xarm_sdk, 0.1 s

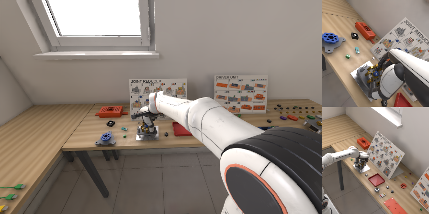R 583 209 62, 0 1 -100, 93 37 1, 29, tips 22 32 158, 23 100 158, 9 64 90, -14 59 80, -31 59 73. Base. Camera 30 153 586, 83 -4 -56, -5 -100 0
arm.set_servo_cartesian([583.5, 209.4, 61.7, 179.7, -0.2, 111.5])
arm.set_gripper_position(178)
arm.move_thumb(21.9, 32.2, 158.4)
arm.move_index(23.1, 100.4, 157.6)
arm.move_middle(9.3, 63.7, 89.5)
arm.move_ring(-14.3, 59.1, 80.1)
arm.move_little(-31.0, 59.2, 72.6)
base.move(0.0, 0.0, 0.0)

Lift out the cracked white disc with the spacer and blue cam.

arm.set_servo_cartesian([584.2, 209.2, 70.8, 179.4, -0.2, 111.6])
arm.set_gripper_position(84)
arm.move_thumb(25.3, 61.3, 147.3)
arm.move_index(28.0, 73.3, 144.7)
arm.move_middle(9.3, 63.8, 89.4)
arm.move_ring(-14.3, 60.6, 79.8)
arm.move_little(-30.7, 59.7, 72.2)
base.move(0.1, 0.0, 0.0)
